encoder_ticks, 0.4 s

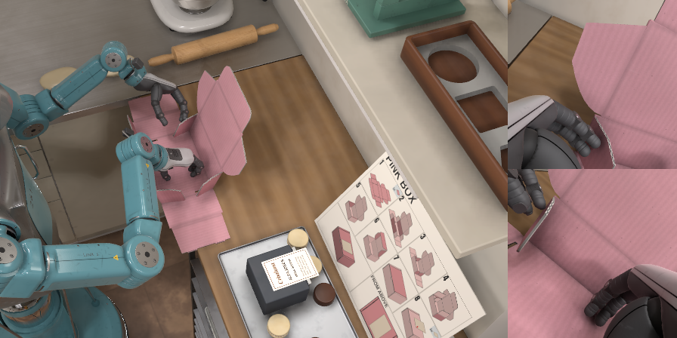R joints 59 5 -79 89 17 -85 81, 481 58 928, 2 7 -100, 100 -2 2, 50, tips 15 14 124, 21 79 125, 4 79 125. L joints 19 13 7 104 46 -83 52, 510 190 989, 5 -86 -50, -87 -28 41, 50, tips 15 -14 124, 21 -79 126, 4 -79 125. Torso joints 380. Base. Camera 242 -851 2353, 25 50 -83, 93 -37 6
2714,2102,1154,3063,2245,1076,2968,50,15,14,124,21,79,125,4,79,125,2266,2190,2130,3232,2573,1105,2637,50,15,-14,124,21,-79,126,4,-79,125,380,0,0,2048

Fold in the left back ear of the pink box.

2710,2103,1152,3057,2243,1083,2968,50,16,15,124,21,79,125,4,81,126,2267,2206,2082,3233,2572,1138,2675,49,15,-14,124,22,-77,125,4,-79,126,381,0,0,2048
